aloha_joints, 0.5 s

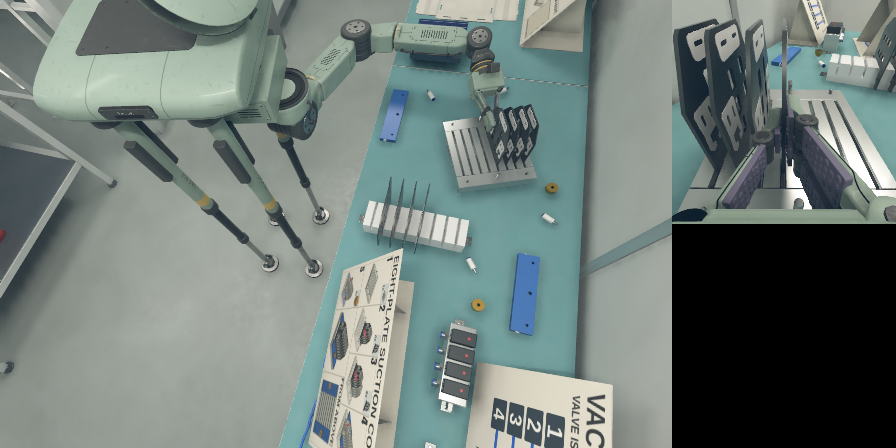R joints -70 82 87 84 25 69 82, 777 43 89, 16 -95 -26, -99 -16 0, 2. Torso joints 620. Base. Camera 501 -627 947, -15 37 -91, 99 8 -13
[-1.227, 1.439, 1.518, 1.462, 0.430, 1.203, 1.423, 0.02, 0.620, 0.000, 0.000, 0.000]

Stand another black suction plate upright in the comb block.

[-1.228, 1.439, 1.519, 1.464, 0.430, 1.203, 1.422, 0.08, 0.620, 0.000, 0.000, 0.000]
